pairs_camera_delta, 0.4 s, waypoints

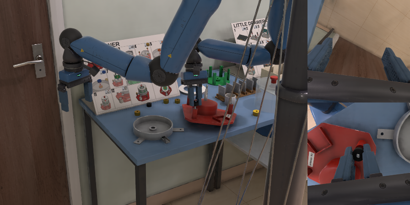R 162 0 1545, 7 99 15, -98 10 -19, 20. L -266 0 1376, 1 91 42, -65 32 -69, 94. Base. Camera 749, -1 -91 -42

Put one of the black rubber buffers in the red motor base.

R: position x=-4 y=-3 z=-3 rotation rx=-0.1 ry=-0.2 rz=+0.3 grip=-19 | L: position x=+0 y=+1 z=+0 | base forward=+0 left=+0 turn_left=+0.0
